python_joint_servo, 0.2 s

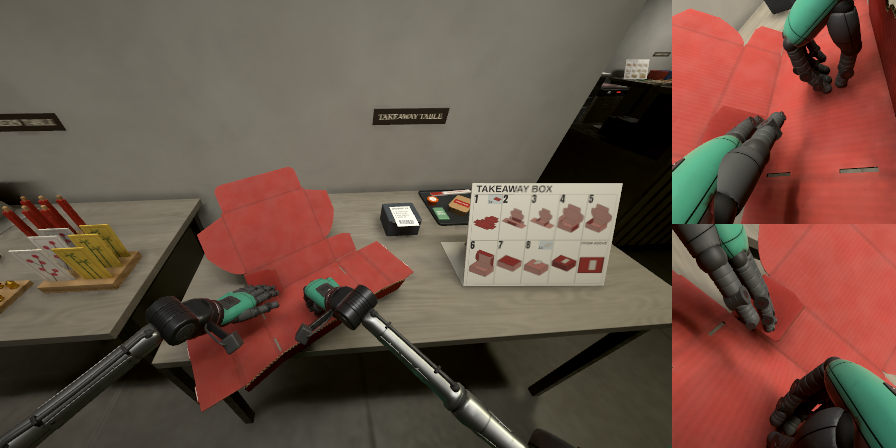R joints 15 16 -40 102 10 -55 14, 461 14 799, 13 8 -99, 85 51 16, 4, tips 15 38 124, 21 57 125, 4 57 125, -13 58 121, -27 60 110. L joints 9 48 -30 116 37 -54 11, 422 171 807, 0 -1 -100, -87 49 0, 30, tips 56 -104 75, 27 -143 97, 5 -154 101, -18 -145 97, -40 -124 85. Torso joints 300. Base. Head -5 35. Camera 116 -8 1367, 77 -7 -63, -9 -100 1
right.servo_j([0.267, 0.277, -0.704, 1.784, 0.169, -0.964, 0.249])
right.gripper.move(0.004)
right.move_thumb(0.015, 0.038, 0.124)
right.move_index(0.021, 0.057, 0.125)
right.move_middle(0.004, 0.057, 0.125)
right.move_ring(-0.013, 0.058, 0.121)
right.move_little(-0.027, 0.060, 0.110)
left.servo_j([0.154, 0.837, -0.530, 2.019, 0.643, -0.951, 0.198])
left.gripper.move(0.030)
left.move_thumb(0.056, -0.104, 0.075)
left.move_index(0.027, -0.143, 0.097)
left.move_middle(0.005, -0.154, 0.101)
left.move_ring(-0.018, -0.145, 0.097)
left.move_little(-0.040, -0.124, 0.085)
torso.move(0.300)
base.move(0.000, 0.000, 0.000)
head.move(-0.086, 0.612)

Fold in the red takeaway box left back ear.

right.servo_j([0.258, 0.277, -0.710, 1.753, 0.162, -0.943, 0.248])
right.gripper.move(0.024)
right.move_thumb(0.015, 0.018, 0.127)
right.move_middle(0.004, 0.057, 0.126)
right.move_little(-0.028, 0.060, 0.110)
left.servo_j([0.163, 0.816, -0.534, 2.005, 0.626, -0.959, 0.212])
left.move_thumb(0.056, -0.104, 0.074)
left.move_index(0.027, -0.143, 0.096)
left.move_middle(0.005, -0.153, 0.102)
left.move_little(-0.040, -0.124, 0.084)
